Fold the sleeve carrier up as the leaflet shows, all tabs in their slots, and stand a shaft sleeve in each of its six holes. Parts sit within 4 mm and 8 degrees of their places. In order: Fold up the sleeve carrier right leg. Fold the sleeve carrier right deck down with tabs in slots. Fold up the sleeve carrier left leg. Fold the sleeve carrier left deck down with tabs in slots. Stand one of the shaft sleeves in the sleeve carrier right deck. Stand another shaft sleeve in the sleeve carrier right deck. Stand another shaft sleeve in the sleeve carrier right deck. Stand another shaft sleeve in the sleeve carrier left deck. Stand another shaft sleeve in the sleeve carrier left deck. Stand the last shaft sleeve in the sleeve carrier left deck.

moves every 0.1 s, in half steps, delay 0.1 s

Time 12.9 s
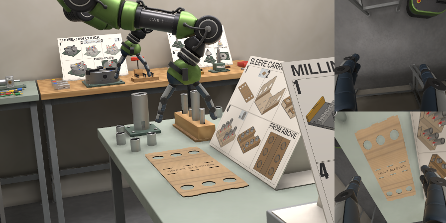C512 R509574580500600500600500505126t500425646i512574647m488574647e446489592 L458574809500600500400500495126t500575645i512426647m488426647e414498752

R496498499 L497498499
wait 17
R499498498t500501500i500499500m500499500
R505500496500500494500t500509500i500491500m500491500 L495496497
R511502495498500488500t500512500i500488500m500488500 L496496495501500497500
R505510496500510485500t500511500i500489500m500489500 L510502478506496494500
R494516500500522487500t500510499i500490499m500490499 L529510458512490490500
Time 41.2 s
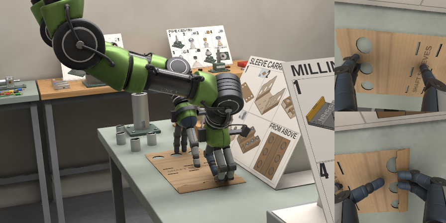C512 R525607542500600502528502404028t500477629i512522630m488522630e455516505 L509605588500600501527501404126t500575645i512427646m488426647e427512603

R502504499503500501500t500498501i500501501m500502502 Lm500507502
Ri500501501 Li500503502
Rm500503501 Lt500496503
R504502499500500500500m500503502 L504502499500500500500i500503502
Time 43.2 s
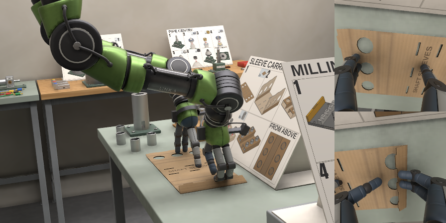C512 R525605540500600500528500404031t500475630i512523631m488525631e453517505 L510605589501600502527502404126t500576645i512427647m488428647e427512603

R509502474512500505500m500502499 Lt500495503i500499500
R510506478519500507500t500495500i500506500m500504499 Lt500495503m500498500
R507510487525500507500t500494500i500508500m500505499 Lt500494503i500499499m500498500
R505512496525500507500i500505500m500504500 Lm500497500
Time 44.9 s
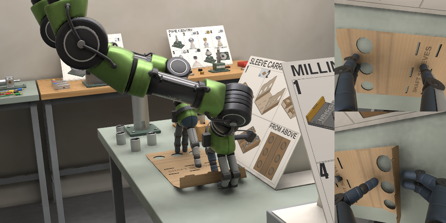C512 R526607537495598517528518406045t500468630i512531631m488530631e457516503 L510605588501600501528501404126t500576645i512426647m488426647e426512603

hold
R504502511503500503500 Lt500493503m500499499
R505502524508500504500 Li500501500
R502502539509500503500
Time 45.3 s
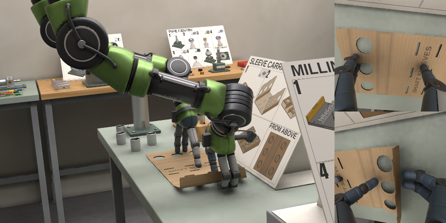C512 R526607538494598518528519406045t500468630i512531631m488530631e459516503 L510605588501600502528501404126t500576645i512425647m488426646e426512603

R495500550
R488500556507500502500 Lt500492504
R486498557
R487498552504500501500 Lm500499500
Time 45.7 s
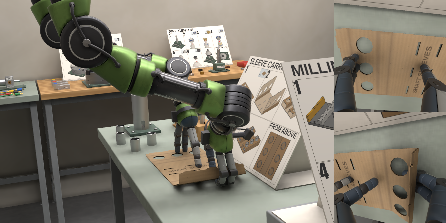C512 R525607545493597522527523407045t500468630i512531631m488531631e459516504 L510605588501600501528501404126t500576645i512426646m488426646e426512603

R488500543 Lt500491503
R494498533 Li500501500
R495496525
R496492520i500496499
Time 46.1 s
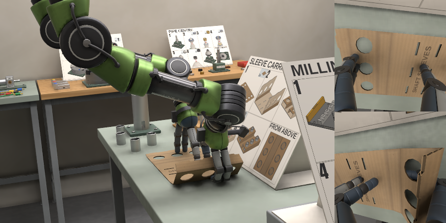C512 R523606552493597523527524407049t500468630i512535631m488535631e458516506 L510605588501600501528501404126t500575645i512425646m488425646e426512603

R497488518m500494499 Li500502501m500500501
R497486516i500493498m500493498 L485538505513498507500i500503501m500501501
R497484516i500491498m500491498
R497484518i500490498m500490498 Li500503502
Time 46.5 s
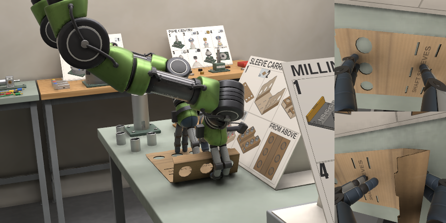C512 R522604553493597523527524407050t500468630i512535631m488535631e456516506 L510605588501600501528501404126t500575645i512425646m488425646e426512603

R495486518i500490498m500490498 Lt500492504i500503502
R495488518i500490498m500490498 Lm500501501
R497490518 Lm500501501
R497492518i500493499m500493499 Li500503501m500501501
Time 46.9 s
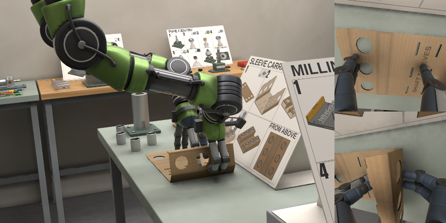C512 R522601555493597523527524407044t500468630i512530630m488530630e455516506 L510605588501600501528501404126t500576645i512426647m488426647e426512603

R497492518m500495499 Li500503501
R498492515i500496499 Lm500501500
R498494513i500497499m500497499
Rm500498500
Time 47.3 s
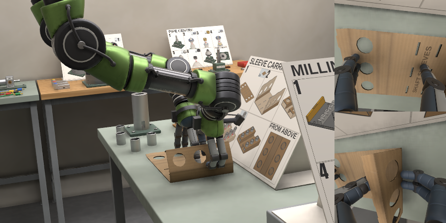C512 R521600558493597523527524407043t500468630i512528630m488528630e454517506 L510605588501600502528501404126t500576645i512426647m488426647e426512603

R501496504t500499500i500499499m500500499
R505496490503500501500i500500499m500500499 Lt500490504
R509492476m500501499
R512482465505500503500i500499499
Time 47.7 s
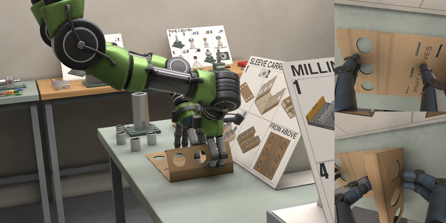C512 R521600557493597524527525407045t500467630i512530631m488530631e454517506 L510605588501600502528501404126t500576645i512426647m488426647e426512603

R512470465505500503500i500500499
R509454470m500501500
R509442476i500501500m500502501 Lt500489503
R511438474498500501500i500502501
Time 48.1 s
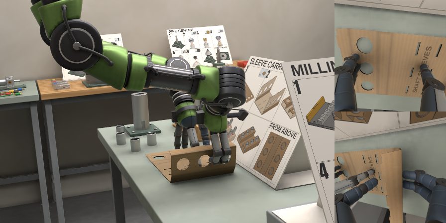C512 R523593552492596527527528408046t500467630i512530630m488531630e452517504 L510605588501600502528501404126t500576645i512426647m488426647e426512603

R513446467496500499500
R516466451 Lt500489504
R520486442496500499500 Li500503501
R517498453496500499500
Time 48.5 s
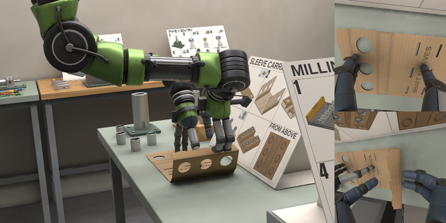C512 R525586545493597525527526407047t500467630i512532631m488532631e451517503 L510605588501600502528501404126t500576644i512426647m488426646e426512603

Lt500488505
R505504490
hold
Lt500488505
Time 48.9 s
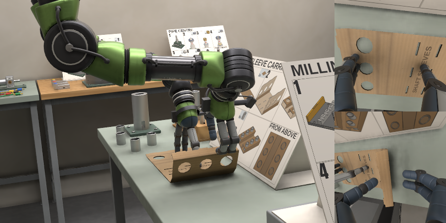C512 R526586541493597524527525407047t500467630i512532631m488532631e452517502 L510605588501600502528501404126t500576645i512426646m488426646e426512603

hold
R505508490503500501500t500501500i500499500
R511518474505500503500t500505498i500496499m500497499 Lt500487505m500502501
R514530458t500503500i500497500m500497500
R518534448500500500500t500505499i500496499m500497499
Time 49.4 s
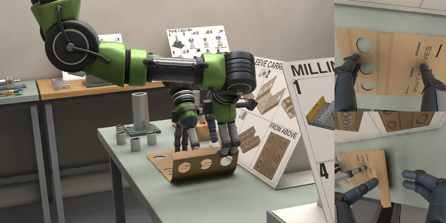C512 R527588539492596525527526407043t500470629i512530630m488531631e453517502 L510605588501600501528501404126t500576645i512426646m488426646e426512603

R516536457495500497500t500510497i500493498m500493498
R511538474491500499500t500502500i500498500m500498500 Lt500487505
R503536497t500498501i500501501
R496530520501500502500
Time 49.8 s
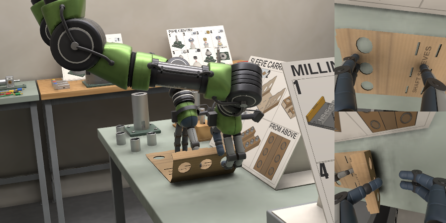C512 R529594532493597523527524407034t500475628i512526630m488526630e456516501 L510605588501600501528501404126t500575645i512426646m488425646e426512603

R494524529504500501500
R495520525 Lt500487505m500503501
R495514525506500500500
R492504534509500503500 Li500504501
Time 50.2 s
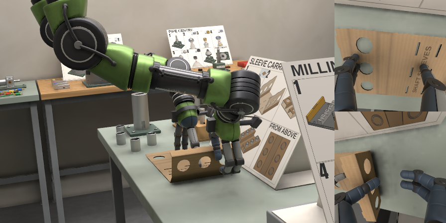C512 R528597536493597525527526407038t500472629i512528631m488527630e457516502 L510605588501600501528501404126t500575645i512426646m488425646e426512603

R487504546514500504500t500499501
R484506555516500505500 Lm500503502
R484512557516500505500
R484518555516500505500
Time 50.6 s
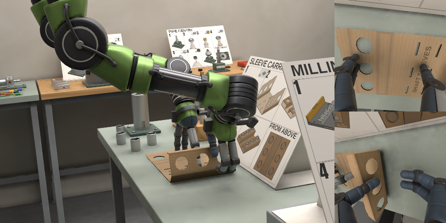C512 R525597544490594533526535410039t500471630i512528631m488527630e457516503 L510605588501600501528501404126t500575645i512426646m488425647e426512603

R488524550516500505500 Li500503502
R492526540518500505500 Lt500486505m500504501
R493526531516500505500
R495522525
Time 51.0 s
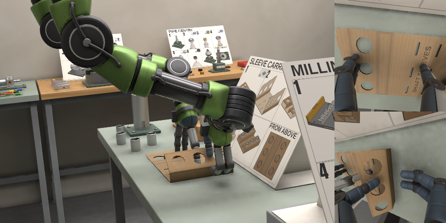C512 R523601551487590542525544414038t500472629i512528631m488527630e461515504 L510605588501600501528501404126t500575646i512426647m488426646e426512603

R496518520t500501500i500499500m500499500
R497510518503500501500t500504498i500497499m500497499 Lm500504502
R498504515503500501500t500508497i500494498m500494498
R498500513503500501500t500513494i500490496m500491496
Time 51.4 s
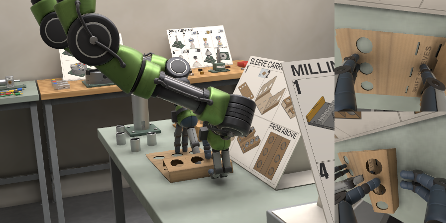C512 R522602554486588545525547415033t500474628i512525630m488525630e463514504 L510605588502600501528501404126t500575646i512426647m488425646e426512603

R499500511503500501500t500513494i500490496m500490496 Li500504501
Rt500509497i500493498m500493498
Rt500491506i500505503m500505503
Rt500487509i500507504m500507504
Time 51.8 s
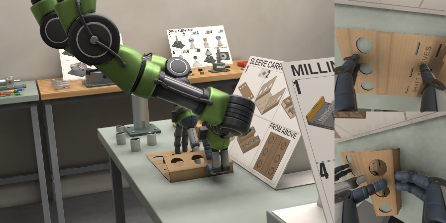C512 R522602555486588546525548416014t500485623i512517627m488517627e463514505 L510605588501600501528501404126t500575646i512426646m488426647e426512603

Rt500485509 Lm500505502
Rt500489505
Rt500492503 Li500504502
hold
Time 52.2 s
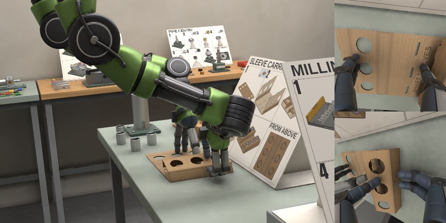C512 R522602555486588546525548416034t500472631i512523630m488523630e463514505 L510605588501600501528501404126t500575646i512426646m488426647e426512603

R501502504t500498501
R500506508t500501500
R499510511496500499500t500502499
R501514510488500495500t500503499
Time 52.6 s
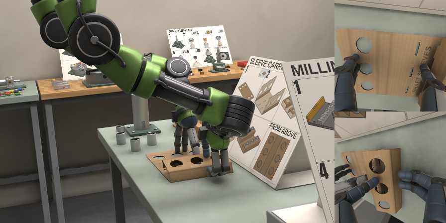C512 R521602556486588546525548416036t500470632i512524631m488523630e463514505 L510605588501600501528501404126t500575646i512426647m488426647e426512603

R501514504481500493500t500504498
R505512494t500504499 Lt500485505
R506508486489500497500t500505498
R508506485
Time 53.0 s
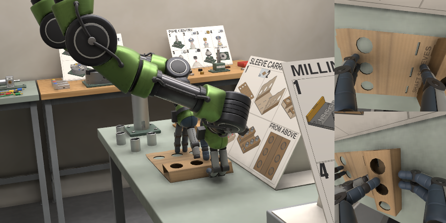C512 R522604556489591539526541413034t500472631i512524631m488523630e461515505 L510605588501600501528501404126t500575645i512426647m488426647e426512603

Rt500505498 Lm500506502
Rt500505499 Lt500485505
hold
Rt500505500
hold
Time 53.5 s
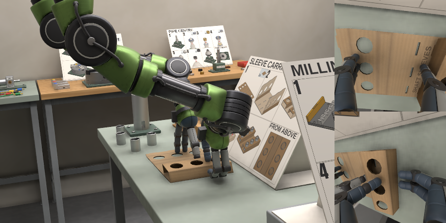C512 R522604554489592538526540412031t500475630i512524631m488523630e461515505 L510605588501600502528501404126t500576645i512426647m488426646e426512603

hold
R505506490
R507506483t500504499
Rt500504499 Lt500484505
R505506490
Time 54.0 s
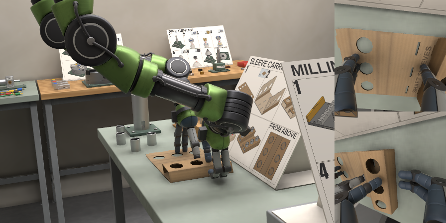C512 R522604553489592538526540412030t500476629i512524631m488523630e461515505 L510605588501600502528501404126t500576645i512426647m488426646e426512603

hold
Li500504501
Lt500484506
hold
hold
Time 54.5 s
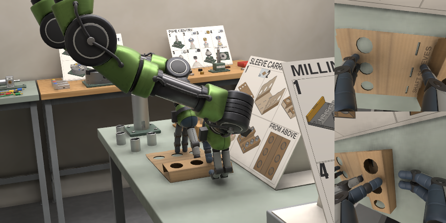C512 R523604552489592538526540412030t500476629i512524631m488523630e461515505 L510605588501600502528501404126t500576645i512426646m488426646e426512603

R505506490t500502500
R507506483 Lm500506503
R507506483 Lt500483506
Rt500504499
hold
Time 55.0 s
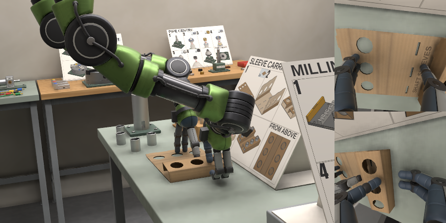C512 R523603551489592538526540412033t500473630i512524631m488523630e462515504 L510605588501600502528501404126t500576645i512426646m488426647e427512603

Rt500506498 Li500503502
L485540505
hold
Rt500506499 Li500503501
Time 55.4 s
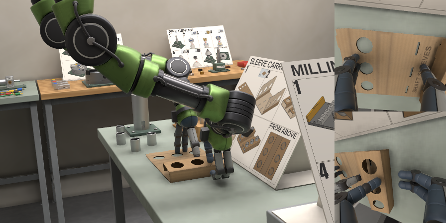C512 R523603550489592538526540412032t500474629i512524631m488523630e462515504 L510605588501600502528501404126t500575645i512426647m488426647e427512603

Lt500483506m500507502
hold
hold
hold
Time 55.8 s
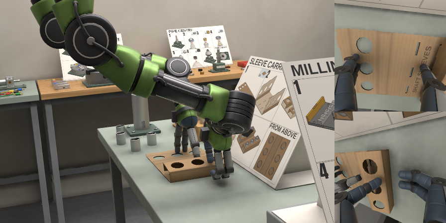C512 R523603550489592538526540412031t500475629i512524631m488523630e462515504 L510605588501600501528501404126t500576645i512426647m488426647e427512603

Rt500505499
hold
hold
Lt500482506
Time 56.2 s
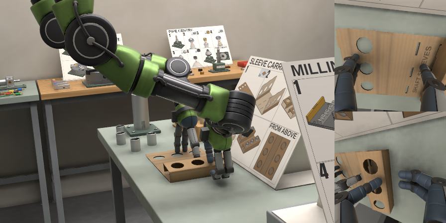C512 R523603550489592538526540412030t500476629i512524631m488523630e462515504 L510605588501600501528501404126t500576645i512426647m488426646e426512603

hold
R503510497t500504500
R505510494
hold
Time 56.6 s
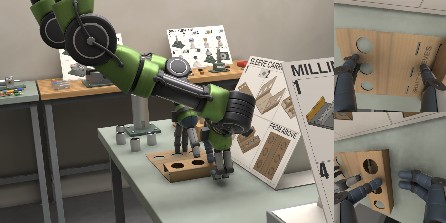C512 R523603550489592538526540412030t500476629i512524631m488523630e462515504 L510605588502600501528501404126t500575645i512426647m488426646e426512603

hold
hold
hold
Rt500503500
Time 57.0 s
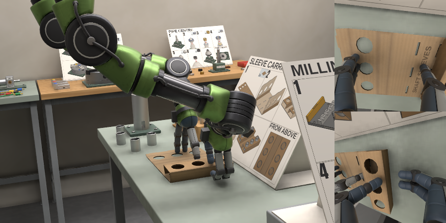C512 R523603550489592538526540412030t500476629i512524631m488523630e462515504 L510605588502600501528501404126t500575645i512426647m488426646e426512603

hold
hold
L487532504511498507500
R503510501497500499500 L489520505508498506500
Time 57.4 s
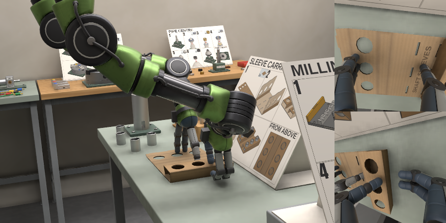C512 R523603550489592538526540412030t500476629i512524631m488523630e462515504 L510605588502600501528501404126t500575645i512426647m488426646e426512603

R503510501496502499500t500502500 L491510505506498506500
R501510502495502497500 L492502502504498505500
R501510502493502498500 L493500498503498503500
R501512504493500498500 L496502493
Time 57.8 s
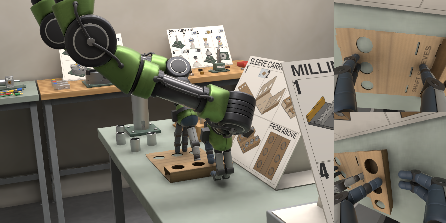C512 R523603550489592538526539412030t500476629i512524631m488523630e460515504 L509604588500600501528501404126t500572647i512427647m488429648e426513603

L498504488t500488503i500499500m500501501
L500506487t500491502i500498499m500496499
Rt500501501 L501506489t500495501m500494498
Rt500501502 L499508490t500499500
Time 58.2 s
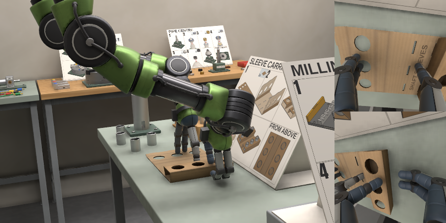C512 R523604550489593536526538411029t500477628i512524631m488523630e461515504 L510603587501600501529500404118t500564649i512427647m488431649e426513603

Rt500500502 L500508492t500502499
L498508492t500505498
Rt500499503 L498510492t500508498
L500508492t500511497
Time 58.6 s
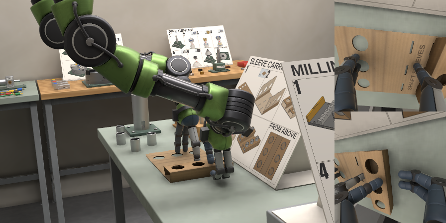C512 R523604550489593536527538411029t500477628i512524631m488523630e461515504 L510603586501600501529501404119t500562649i512426647m488426647e426513602

Lt500511497
L499506496t500510497
Rt500498503 Lt500509497
Lt500506497
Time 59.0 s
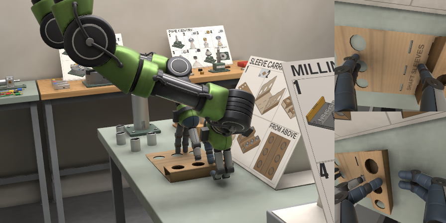C512 R523603550489593536527538411029t500477629i512524631m488523630e461515504 L510604585500600502529501404126t500574647i512426647m488426647e427512602

Lt500506497
Rt500498504
Lt500505497
Rt500497504
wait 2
